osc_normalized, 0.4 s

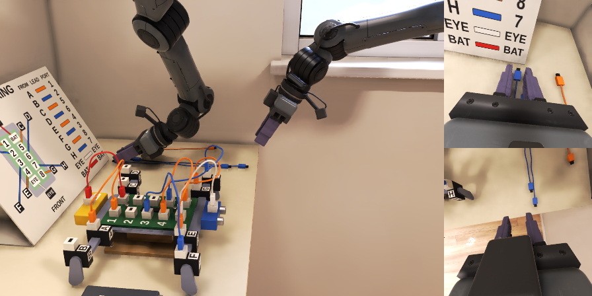R 386 56 114, 0 50 -87, 100 0 0, 32. L 433 447 20, -2 87 -50, 100 2 0, 24. Base. Camera -631 37 504, 92 11 -38, 12 -99 0

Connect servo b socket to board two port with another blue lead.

[0.000, 0.000, 0.000, 0.000, 0.000, 0.000, 0.32, 0.005, 0.013, -0.007, 0.000, 0.000, 0.000, 1.00, 0.000, 0.000, 0.000]
